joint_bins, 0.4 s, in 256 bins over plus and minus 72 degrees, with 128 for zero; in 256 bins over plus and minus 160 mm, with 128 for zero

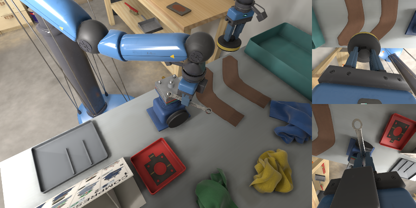R joints -12 44 61 0 -104 9, 662 -96 1076, 0 0 -100, 5 -100 0, 13. L joints 8 49 56 0 -105 135, 688 298 1107, 0 0 -100, -60 -80 0, 36. Torso joints 829. Base. Camera 761 -471 1589, -29 49 -82, 86 51 0

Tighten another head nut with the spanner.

128 132 120 128 132 127 0 128 128 129 128 127 128 0 128 128 128 128
